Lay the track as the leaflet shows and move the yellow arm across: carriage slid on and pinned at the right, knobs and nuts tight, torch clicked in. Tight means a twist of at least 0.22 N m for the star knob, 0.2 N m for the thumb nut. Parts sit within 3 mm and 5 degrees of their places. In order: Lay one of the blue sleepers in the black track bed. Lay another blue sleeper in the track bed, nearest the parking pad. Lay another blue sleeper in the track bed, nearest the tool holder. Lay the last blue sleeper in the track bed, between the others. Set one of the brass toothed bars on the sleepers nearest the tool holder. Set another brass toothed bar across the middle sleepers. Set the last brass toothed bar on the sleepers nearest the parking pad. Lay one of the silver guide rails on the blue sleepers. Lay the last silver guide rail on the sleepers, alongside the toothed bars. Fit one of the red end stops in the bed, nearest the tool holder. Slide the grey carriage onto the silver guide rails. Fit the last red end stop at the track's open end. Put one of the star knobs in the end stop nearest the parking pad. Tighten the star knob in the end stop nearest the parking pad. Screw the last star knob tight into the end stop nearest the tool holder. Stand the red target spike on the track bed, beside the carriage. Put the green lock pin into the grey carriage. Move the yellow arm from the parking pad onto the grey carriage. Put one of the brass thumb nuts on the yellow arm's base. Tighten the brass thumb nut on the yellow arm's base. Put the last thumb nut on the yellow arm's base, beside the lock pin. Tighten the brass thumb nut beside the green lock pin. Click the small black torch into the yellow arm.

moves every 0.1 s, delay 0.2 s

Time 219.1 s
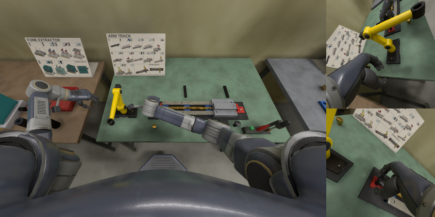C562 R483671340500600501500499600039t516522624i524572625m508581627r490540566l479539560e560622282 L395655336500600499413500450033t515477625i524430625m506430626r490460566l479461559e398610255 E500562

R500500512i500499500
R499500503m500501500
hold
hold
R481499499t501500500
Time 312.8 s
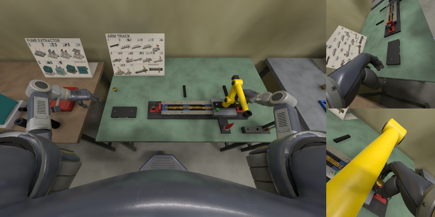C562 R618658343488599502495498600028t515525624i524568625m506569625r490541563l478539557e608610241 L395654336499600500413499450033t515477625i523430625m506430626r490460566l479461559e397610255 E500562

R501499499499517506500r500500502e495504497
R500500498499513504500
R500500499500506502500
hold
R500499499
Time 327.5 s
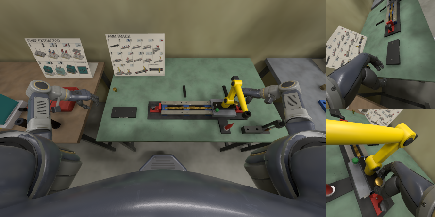C562 R618660343485598488437500578031t515524624i524569625m506570625r490541566l479539559e615598262 L395655336499600500413499450033t515477625i523430625m506430626r490460566l479461559e397610255 E500562

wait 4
R499499499
hold
hold
hold
Rt500505500i500495500m500495500
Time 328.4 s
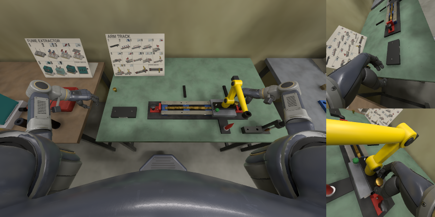C562 R618660343485598488438500578031t515524624i524569625m506570625r490541566l479539559e615598261 L395655336499600499413499450033t515477625i523430625m506430626r490460566l479461559e397610255 E500562

hold
Rt500505500i500494500
Rt500505500i500494500m500495500
Rt500506499i499496499m500497499
Rt502520493i498490496m500491496r500500498l500500498
Rt504533486i497484494m499486493r500500497
Rt504536483i497482493m499484492l501500497
R500499499500506500500t504536484i497481493m499483492r500500497
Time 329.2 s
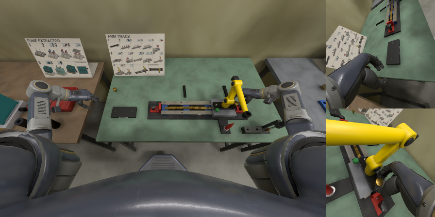C562 R618660343485598488438500578020t515529625i524564626m506564625r490541566l479539559e615598261 L395655336499600499413499450033t515477625i523430625m506430626r490460566l479461559e397610255 E500562

R500499499500516500500t504535484i497480493r500500497l501500498e501505482
R500499498500522500500l500500498
R500499498500524500500r500500497l500500498
R500499498500524500500
R500499498500524500500r499500497l500501498
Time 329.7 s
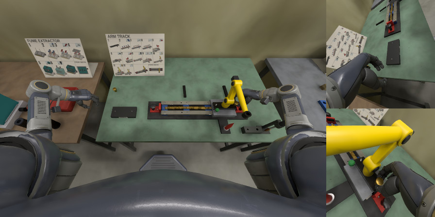C562 R618660342483598491454501589018t515531624i523564625m506564624r491540561l479540555e614601254 L395655336499600500413499450033t515477625i523430625m506430626r490460566l479461559e397610255 E500562

R500499498500525500500e495508479
R500499498500525500500
R500499498500524500500r500501498l500501498
R500499499500524500500
R500499499500519500500
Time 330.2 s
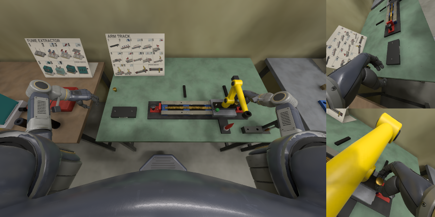C562 R618660342481598499500501600018t515530624i523564626m506564624r490540558l479541553e611606242 L395655336499600499413499450033t515477625i524430625m506430626r490460566l479461559e397610255 E500562

hold
R500499499500502500500m499484493r500502499
hold
hold
Rt501519494i499490497m500492497r499500500
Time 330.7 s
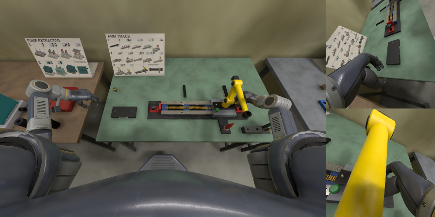C562 R618660342481598505526500597018t515530624i523563626m506563624r490541556l478541551e608610238 L395655336500600500413499450033t515477625i523430625m506430626r490460566l479461559e397610255 E500562

Rt500499500i501500500m501500500r500499500
Rt500498500i500502500m501502500
R500499499t500498500i499503500m500503500
Rt500497500i499504500m500504500
Rt500495500i500505500m500505500r500499502l500499501
Rt500496500i500503500m500503500r500499504l501497503
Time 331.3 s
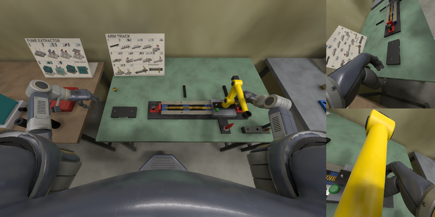C562 R618660342481598505526500597023t515528624i524565626m506565625r490542556l478541551e607609238 L395655336499600499413499450033t515477625i524430625m506430626r490460566l479461559e397610255 E500562

Rt500498500l500498505
R500500499500491500500r500499506
R500500500500474500500i501500500l500500503
R501500500500463500500r500500504
R501499501500460500500r500500502l501500502
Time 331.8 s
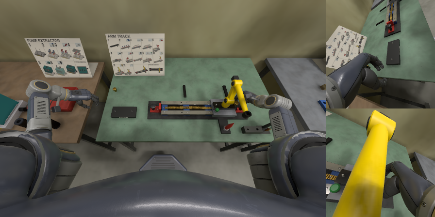C562 R618660342481598504524501597031t515523624i523570626m506570625r490541560l478539555e608609238 L395655336500600500413499450033t515477625i524430625m506430626r490460566l479461559e397610255 E500562

R500499501500459500500r500500502
R499499501501459501500r500500502l500500502e509479545
R499499500501468501500
R499498500501485500500
hold
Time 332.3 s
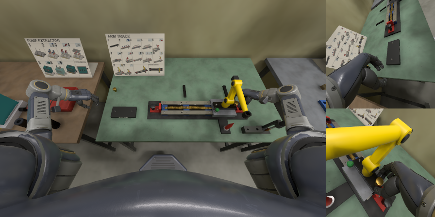C562 R618660343483598490455501589031t515523624i524570626m506570625r490540565l479539558e615599257 L395655336499600499413499450033t515477625i523430625m506430626r490460566l479461559e396610255 E500562

hold
hold
hold
hold
R500500499
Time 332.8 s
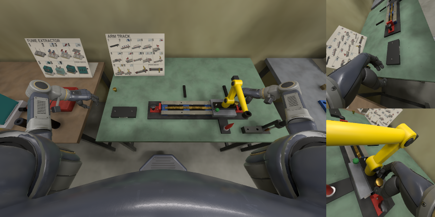C562 R618660343485598488438500578031t515523624i524570626m506570625r490540566l478539559e616597261 L395655336499600500413499450033t515477625i524430625m506430626r490460566l479461559e397610255 E500562

R500500499
hold
hold
Rt500504500i500494500m501497501
Rt500505500m501496501
Rt500505500i500493499m500496500
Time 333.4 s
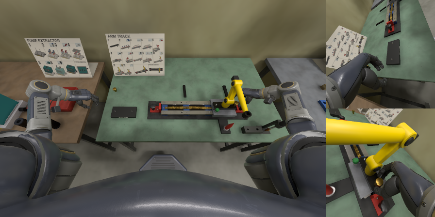C562 R618660343485598488438500578031t515523624i524570626m506570625r490540566l478539559e615597261 L395655336499600500413499450033t515477625i523430625m506430626r490460566l479461559e397610255 E500562

Rt500504500i500493500m500494500
Rt500499500i499498500m500494500
Rm500497500
Rt501515496i498492497m500495497r500500499
Rt503530490i498486495m499489494r500500497l501501498
R501500498500502500500t503531488i498485494m499488493
R501499498500510500500t502527490i498486495m499489495r500500497l501501497
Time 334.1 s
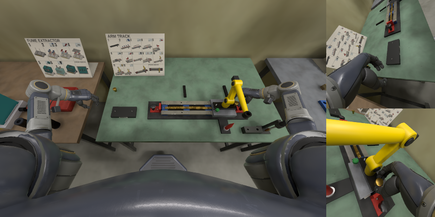C562 R618660343485598488438500578020t515528624i524563626m506563625r490540566l478539559e616597261 L395655336500600499413499450033t515477625i523430625m506430626r490460566l479461559e397610255 E500562

R501499498500519500500i497485495m500488495r500500497
R501499499500524500500m500487495l500500498
R500499499500525499500t504528489i497483494m500486494r500500497l500500498e497509474
R500499499500525499500t505526491i498485495m499487495r500500497l500500498
R501499498500524500500l500501498
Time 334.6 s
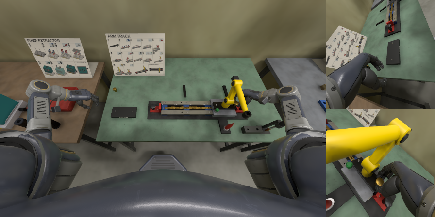C562 R618660343482598492463501593018t514530624i524563626m506564625r490540561l479540555e615601253 L395655336500600500413499450033t515477625i523430625m506430626r490460566l479461559e397610255 E500562

R501499498501524500500r500501497l500501498
R500500498501524500500e494506483
R500499498500524500500
R500499499500523500500r499501499l500501498
R500499499500514501500
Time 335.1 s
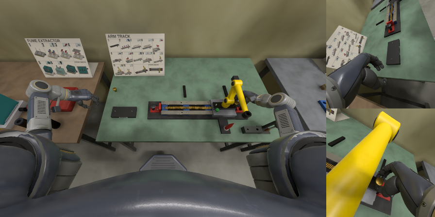C562 R618660342481598501509500600018t514530624i525562626m506563625r491541557l479541552e612606240 L395655336500600500413499450033t515477625i523430625m506430626r490460566l479461559e397610255 E500562

R500499499500505501500t506528489i496484494m500487494r499501499
R500499500500501500500t506526490i496485494m500488494r500501499
hold
Rt506528489i496484494
R500499499t505523492i497487496m500490496
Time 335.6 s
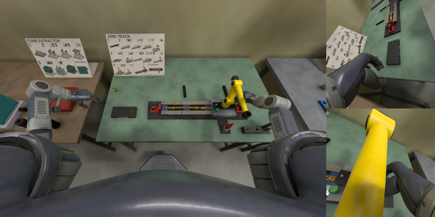C562 R618660343481598505526500597018t514530624i525562626m506563625r490542556l478542551e609608238 L395655336499600499413499450033t515477625i524430625m506430626r490460566l479461559e397610255 E500562

Rt501508498i499496499m500497499
Rt500499500i500501500m500501500
Rt500498500i500502500m500502500
Rt500497500i500503500m500503500
Rt500497500i500504500m500504500
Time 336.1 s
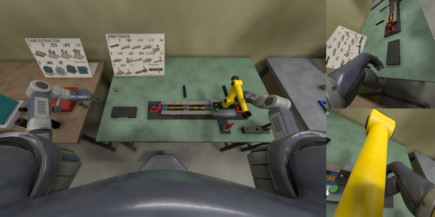C562 R618660343481598505526500597021t514528624i525564626m506564625r490542556l478542551e609608238 L395655336499600499413499450033t515477625i523430625m506430626r490460566l479461559e397610255 E500562

Rt501497500i500505500m500505500r500499504l500498504
Rt501499500m500503500l500499503
Ri499501499r500498507l501498506
Rr500500504l500499503
Rm501500500r500500504
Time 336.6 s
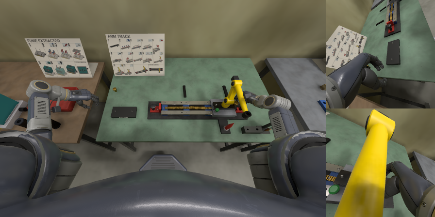C562 R618660343481598505526500597030t515524624i525569626m506569625r490541559l478540553e609608238 L395655336499600499413499450033t515477625i524430625m506430626r490460566l479461559e397610255 E500562

R501499500501500502500r500500502l500500502
R502499501501500503500r500500502
Rr500500502
R501499499500500501500r500500502l501500502
hold
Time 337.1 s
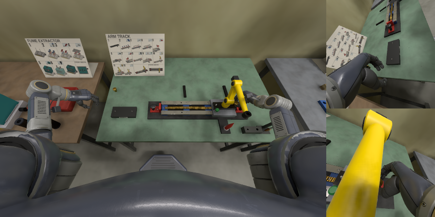C562 R618660343479598505526500597029t515524624i524568625m507569625r490541564l478540558e609608238 L395655336499600500413499450033t515477625i523430625m506430626r490460566l479461559e397610255 E500562

Rr500499501
R499499501t500501500
R492500508
R486500513
R486499499
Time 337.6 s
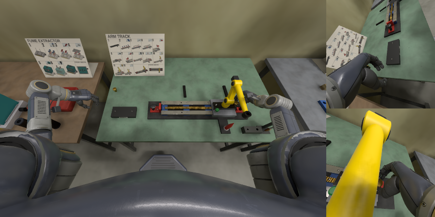C562 R618660343478597505526501597030t515524624i524568625m507569625r490540566l479539559e609608238 L395655336499600500413499450033t515477625i523430625m506430626r490460566l479461559e397610255 E500562

R493499480t501504499e495504480
R513499476e500499481
R531499485t499500500e506493494
R531500503t500499500m499493498e510490512
R517501519m499495499e510492524
